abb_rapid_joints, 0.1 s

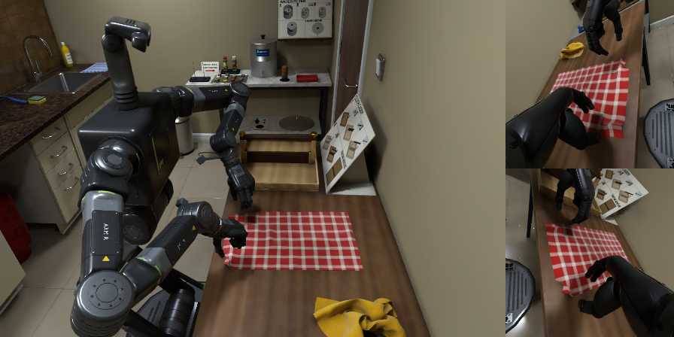R joints 54 68 -81 144 42 -54 34, 279 -149 82, 0 -1 -100, 67 74 -1, 44, tips 15 17 124, 24 76 126, 6 76 125, -10 40 66, -21 39 59. L joints 76 50 -104 142 33 -60 57, 277 78 80, -1 1 -100, -67 74 1, 43, tips 14 -18 124, 24 -76 125, 7 -76 125, -10 -40 66, -22 -39 59. Torso joints 330. Base. Camera 458 -876 833, -11 84 -54, 99 11 -4
T_ROB_R: MoveAbsJ [54.2,68.4,-80.8,143.7,42.1,-54.4,34.1], vmax, fine, tool0;
T_ROB_R: g_MoveTo 44.0;
T_ROB_R: Set_thumb [14.7,17.3,124.5];
T_ROB_R: Set_index [23.8,76.2,125.7];
T_ROB_R: Set_middle [6.3,76.4,125.5];
T_ROB_R: Set_ring [-9.8,40.0,65.7];
T_ROB_R: Set_little [-21.0,39.2,59.4];
T_ROB_L: MoveAbsJ [75.5,50.3,-104.4,142.5,32.6,-59.9,57.4], vmax, fine, tool0;
T_ROB_L: g_MoveTo 43.5;
T_ROB_L: Set_thumb [14.5,-17.7,124.3];
T_ROB_L: Set_index [23.6,-76.1,125.2];
T_ROB_L: Set_middle [6.6,-76.3,125.0];
T_ROB_L: Set_ring [-9.7,-40.1,66.3];
T_ROB_L: Set_little [-21.5,-38.9,59.2];
Set_torso [329.9];
Set_base [0.0,0.0,0.0];

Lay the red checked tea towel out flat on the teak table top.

T_ROB_R: MoveAbsJ [54.5,68.6,-80.3,143.6,42.7,-53.7,33.9], vmax, fine, tool0;
T_ROB_R: g_MoveTo 43.8;
T_ROB_R: Set_thumb [14.8,17.2,124.5];
T_ROB_R: Set_index [23.8,76.3,125.6];
T_ROB_R: Set_middle [6.3,75.6,125.6];
T_ROB_R: Set_ring [-9.8,39.9,65.7];
T_ROB_R: Set_little [-20.8,39.2,59.4];
T_ROB_L: MoveAbsJ [75.8,50.9,-103.9,142.6,32.7,-59.1,57.4], vmax, fine, tool0;
T_ROB_L: g_MoveTo 43.4;
T_ROB_L: Set_thumb [14.6,-17.6,124.3];
T_ROB_L: Set_index [23.6,-76.2,125.2];
T_ROB_L: Set_middle [6.6,-76.4,124.9];
T_ROB_L: Set_ring [-9.8,-40.2,65.6];
T_ROB_L: Set_little [-21.2,-39.7,58.7];
